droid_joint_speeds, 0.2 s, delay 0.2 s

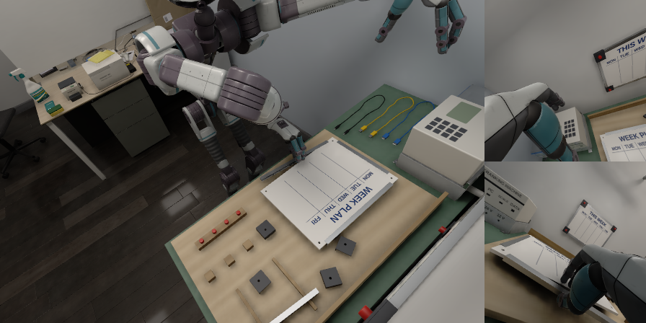R joints 124 -5 -136 132 35 -111 157, 506 61 57, 49 -9 -87, 86 -13 50, 22, tips 21 36 153, 29 79 155, 6 79 155. L joints 125 49 -66 104 70 -105 62, 720 244 520, 0 0 -100, -97 -26 0, 119, tips 22 14 152, 30 -130 154, 6 -130 154. Torso joints 472. Base. Camera 1022 -424 891, -59 27 -76, 59 79 -18

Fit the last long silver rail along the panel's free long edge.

[0.00, 0.17, -0.03, 0.02, -0.29, 0.18, -0.24, 0.82, 0.000, 0.000, 0.000, 0.000, 0.000, 0.000, 0.000, 0.000, 0.000, -0.01, 0.01, 0.00, 0.01, 0.00, 0.01, 0.00, 0.00, 0.000, 0.000, 0.000, 0.000, 0.000, 0.000, 0.000, 0.000, 0.000, 0.004, 0.000, 0.000, 0.00]
